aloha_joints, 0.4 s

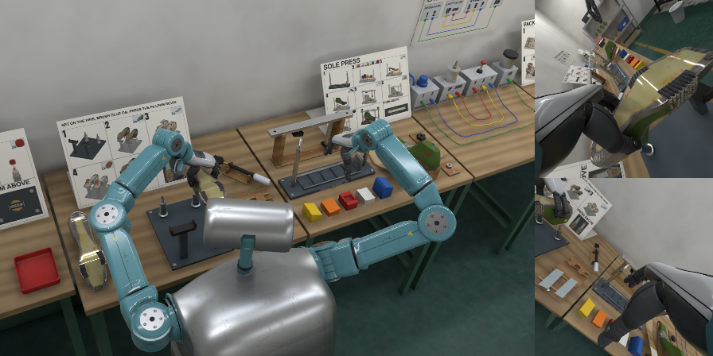R joints 54 126 -11 114 122 -72 13, 367 -433 310, 0 0 -100, 100 0 0, 96, tips 15 -12 123, 21 106 124, 4 106 125. L joints 113 7 -80 65 -69 70 148, 559 -74 191, 7 -1 -100, -1 100 -1, 52, tips 15 -12 125, 21 -78 125, 4 -79 125. Torso joints 205. Base. Camera -572 400 1433, 60 -38 -70, -45 -89 9
[1.980, 0.121, -1.397, 1.130, -1.213, 1.224, 2.582, 0.54, 0.015, -0.012, 0.125, 0.021, -0.078, 0.125, 0.004, -0.079, 0.125, 0.942, 2.206, -0.192, 1.985, 2.136, -1.255, 0.235, 1.00, 0.015, -0.012, 0.123, 0.021, 0.106, 0.124, 0.004, 0.106, 0.125, 0.205, 0.000, 0.000, 0.000]

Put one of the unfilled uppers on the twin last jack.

[1.969, 0.109, -1.404, 1.131, -1.222, 1.207, 2.588, 0.38, 0.016, -0.042, 0.119, 0.020, -0.059, 0.122, 0.004, -0.067, 0.122, 0.945, 2.206, -0.194, 1.986, 2.136, -1.255, 0.235, 1.00, 0.015, -0.012, 0.123, 0.021, 0.106, 0.124, 0.004, 0.106, 0.125, 0.206, 0.000, 0.000, 0.000]
